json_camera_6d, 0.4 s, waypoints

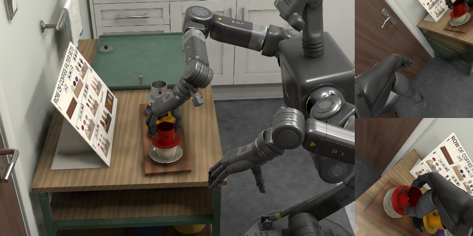R -39 38 1688, -1 78 63, -99 9 -12, 52, tips 15 11 125, 24 78 125, 6 78 125, -10 43 56, -22 42 51. L 149 164 1292, 3 83 56, 97 12 -23, 96, tips 15 12 123, 21 -106 124, 4 -106 125, -13 -107 122, -28 -104 102. Base. Camera 1099, -2 -83 -56
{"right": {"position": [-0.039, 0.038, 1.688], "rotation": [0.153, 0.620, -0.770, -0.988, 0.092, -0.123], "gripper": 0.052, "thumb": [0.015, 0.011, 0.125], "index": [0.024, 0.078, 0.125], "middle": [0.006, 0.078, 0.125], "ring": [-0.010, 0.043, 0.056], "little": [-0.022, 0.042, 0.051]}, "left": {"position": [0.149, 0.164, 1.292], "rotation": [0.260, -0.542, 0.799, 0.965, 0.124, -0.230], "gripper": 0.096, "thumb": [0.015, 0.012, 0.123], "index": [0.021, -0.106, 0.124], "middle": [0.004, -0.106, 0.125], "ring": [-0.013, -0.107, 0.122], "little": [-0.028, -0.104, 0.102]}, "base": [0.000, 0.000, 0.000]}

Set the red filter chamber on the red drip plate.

{"right": {"position": [-0.039, 0.038, 1.688], "rotation": [0.144, 0.626, -0.767, -0.990, 0.082, -0.119], "gripper": 0.054, "thumb": [0.015, 0.009, 0.125], "index": [0.024, 0.079, 0.125], "middle": [0.006, 0.080, 0.126], "ring": [-0.011, 0.043, 0.056], "little": [-0.022, 0.042, 0.051]}, "left": {"position": [0.149, 0.164, 1.291], "rotation": [0.260, -0.540, 0.800, 0.965, 0.124, -0.230], "gripper": 0.096, "thumb": [0.015, 0.012, 0.123], "index": [0.021, -0.106, 0.124], "middle": [0.004, -0.106, 0.125], "ring": [-0.013, -0.107, 0.122], "little": [-0.028, -0.104, 0.102]}, "base": [0.000, 0.000, 0.000]}
